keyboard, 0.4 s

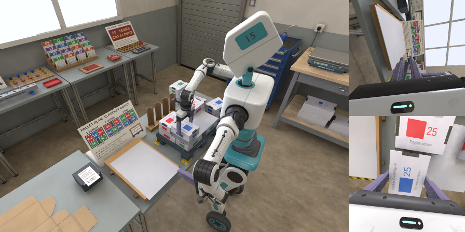R 69 904 966, 0 100 0, 66 0 75, 111. L 34 967 666, -74 18 64, -14 -98 11, 19. Base. Camera 1122, 0 64 77, 100 0 0

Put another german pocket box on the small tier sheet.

R> f30 x10
